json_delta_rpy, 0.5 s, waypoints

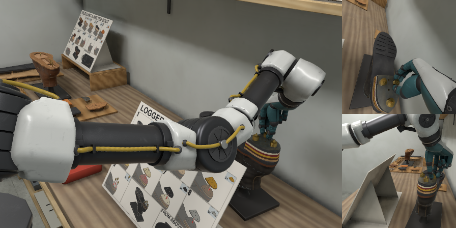R 523 -626 238, 0 0 -100, 99 16 0, 13, tips 15 31 125, 24 59 125, 6 60 125, -10 40 66, -21 38 59. Base. Camera -270 -427 658, 89 9 -44, 12 -99 4

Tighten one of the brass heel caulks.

{"arm": {"position": {"x": -0.7, "y": 0.2, "z": -0.6}, "rotation": {"roll": 0.2, "pitch": 0.1, "yaw": -20.2}, "grip": 0.00, "thumb": {"thumb_x": 2.0, "thumb_y": 15.0, "thumb_z": -5.1}, "index": {"index_x": -1.2, "index_y": -7.3, "index_z": -2.0}, "middle": {"middle_x": -0.1, "middle_y": -5.4, "middle_z": -2.5}, "ring": {"ring_x": 0.0, "ring_y": 0.0, "ring_z": -5.2}, "little": {"little_x": 1.0, "little_y": 1.2, "little_z": -3.0}}, "base": {"forward": 0.0, "left": -0.1, "turn_left": 0.0}}
